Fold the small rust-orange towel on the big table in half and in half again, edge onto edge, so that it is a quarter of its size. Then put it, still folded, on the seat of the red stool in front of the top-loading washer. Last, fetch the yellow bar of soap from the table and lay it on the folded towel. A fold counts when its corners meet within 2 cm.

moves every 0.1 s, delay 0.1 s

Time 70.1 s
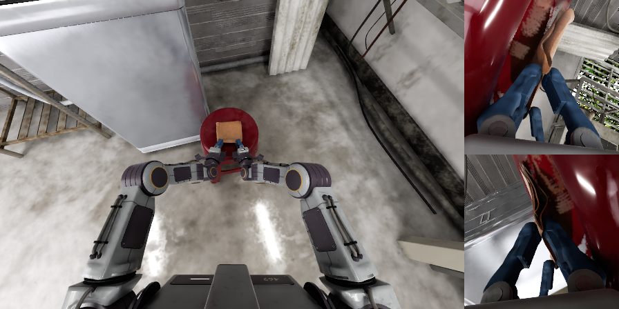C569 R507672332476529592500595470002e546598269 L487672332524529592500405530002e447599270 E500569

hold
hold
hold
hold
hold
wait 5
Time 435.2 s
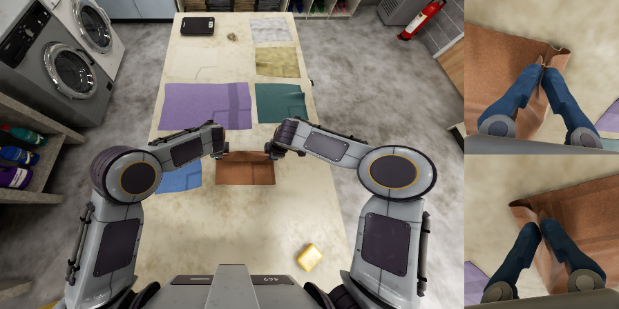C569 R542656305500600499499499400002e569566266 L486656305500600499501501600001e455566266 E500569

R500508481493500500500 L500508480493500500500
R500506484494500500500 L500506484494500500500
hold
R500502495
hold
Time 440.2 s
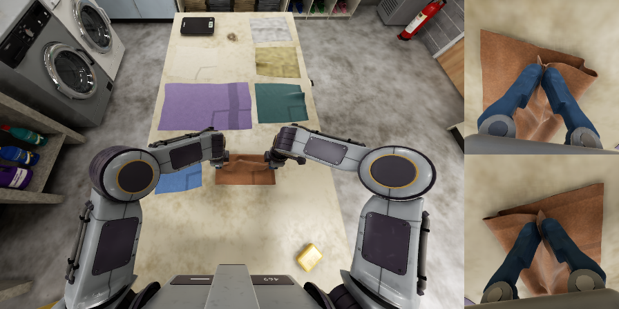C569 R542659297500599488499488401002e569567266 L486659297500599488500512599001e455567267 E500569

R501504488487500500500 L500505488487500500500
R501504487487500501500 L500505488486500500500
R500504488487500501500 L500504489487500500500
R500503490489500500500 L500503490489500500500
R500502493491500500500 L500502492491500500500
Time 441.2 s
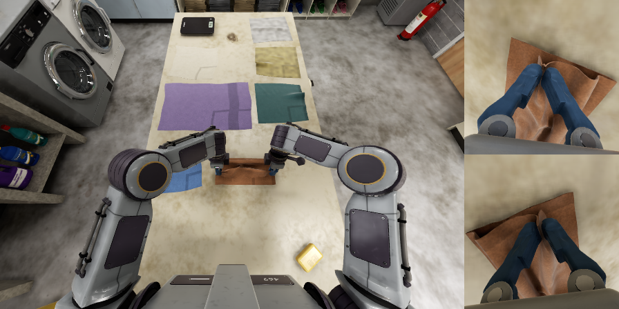C569 R542661291499594466499466406002e564571268 L486661291500594466500534594001e458572268 E500569

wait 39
R500500499495500500500 L500500500495500500500
R501501499490500500500 L500501500490500500500
R501501500484500500500 L500501501485500500500
R500501500481500500500 L500501501482500500500
R499501500480500500500 L501501501480500500500
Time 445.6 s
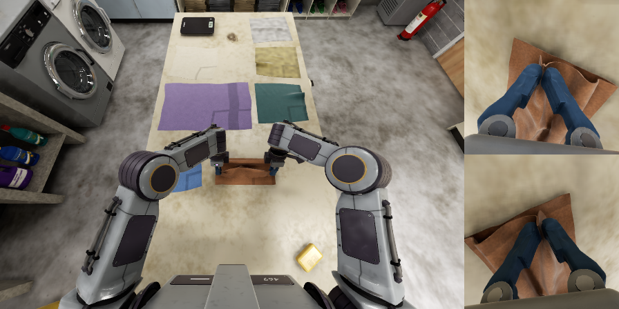C569 R543662291499588453499453412002e557576270 L486662291500588453500547588001e462578268 E500569

R499501500480500500500 L501501500479500500500
R499502499483499500500 L502502498482501499500
R499503498486499500500 L501503496486501500500
R499504496491499500500 L500505495491501500500
R499505495 L499505495
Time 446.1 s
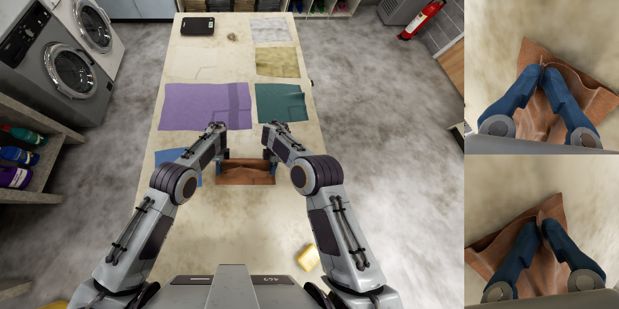C569 R542662290500575434500434425002e545588270 L486662291499575434501566575001e467594267 E500569

L500504497
L500502498
hold
hold
hold
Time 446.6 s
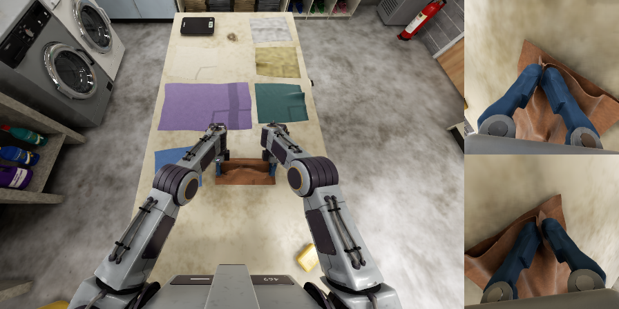C569 R542663289500574433500433426002e545589270 L486663290499574433501567574001e467594267 E500569

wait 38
R501502500505500500500e504495500 L500501500505499500500
R501503499510501500500 L500502500511499500500
R501503499516501500500 L499503499517499500500
R501502499520500499500 L499502499520500500500
R500501499522499499500 L499501498522500501500
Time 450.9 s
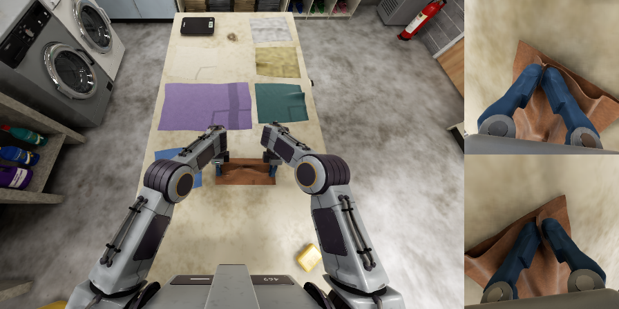C569 R542664289499583444499444417002e552583271 L486665290501583445500555583001e464584268 E500569

R500501499524499500500 L500500498523500501500
R499500500523500500500 L500500498522500500500
R499500500521500501500 L500499499521501500500
R499500500517500500500 L501499500517501500500
R499499500514500500514 L500499500514500500515
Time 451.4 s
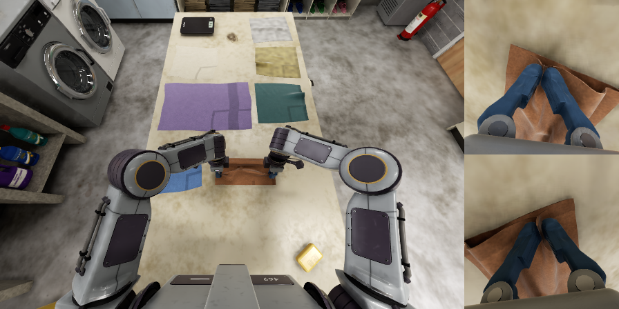C569 R542665289500596472499472404002e569574268 L486665289500596472500528596001e455572268 E500569

Re515498496
L500500500
hold
hold
hold
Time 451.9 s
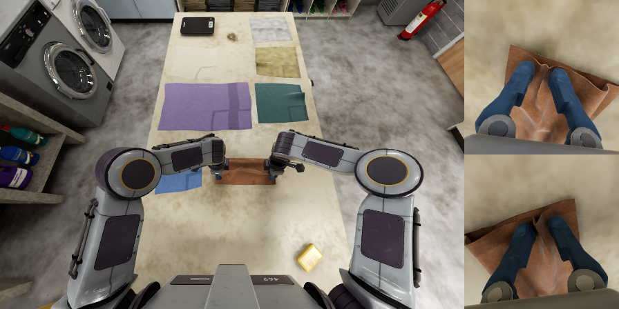C569 R542665289500598479499479402016e572574267 L486664289500598479500521598016e454570268 E500569

R500500500500500501507 L500500500501500500507
R500495501501500501500 L500495501
R500490503502500500506 L500489503502500500507
R500482505504500500500 L500482505504500500500
R500477506506500500504 L500477506506500500504
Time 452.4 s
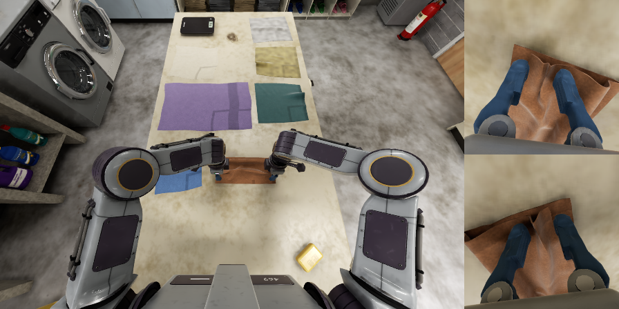C569 R542662289500598481499481402026e573572266 L486662290500598481500519598027e453567267 E500569

R500476506508500500500 L500476506508500500500
R500478505509500500500 L500478505509500500500
R500485504507500500500 L500485504
hold
R500497501 L500497501
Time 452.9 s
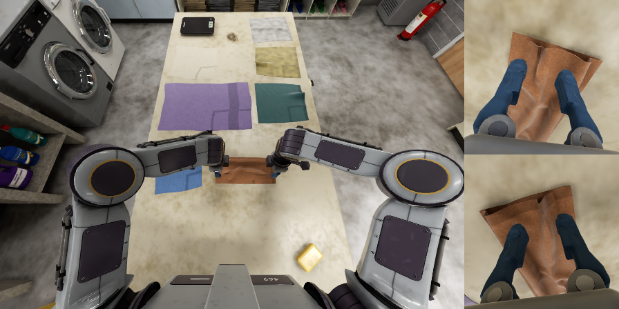C569 R542654291500600491499491400030e577566264 L486654292500600491500509600030e451560265 E500569

hold
hold
hold
R500506499502500500492 L500506498503501500492
R501511497504500500500 L500511497505501500500
R501517496506500499500 L499517495507501500500
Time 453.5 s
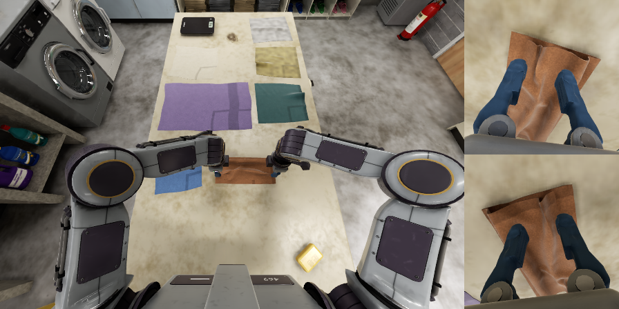C569 R542655291500600493499493400025e577566263 L486655292500600494501506600027e451561265 E500569

R501519495507500499500 L499520494507500500500
R500520497 L499520496
R500518498504500500500 L500518498503500500500
R500515499 L500515499
R500512500 L500512500
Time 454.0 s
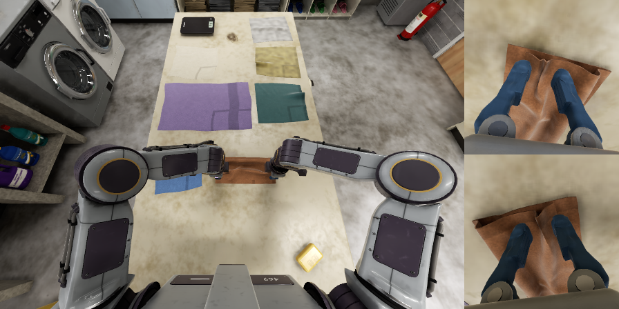C569 R542663290501600500499500400022e578570264 L486663290500600500501500600022e452564266 E500569

R500508500 L500508500
hold
hold
hold
R500500500500500500478 L500500500500500500478
hold
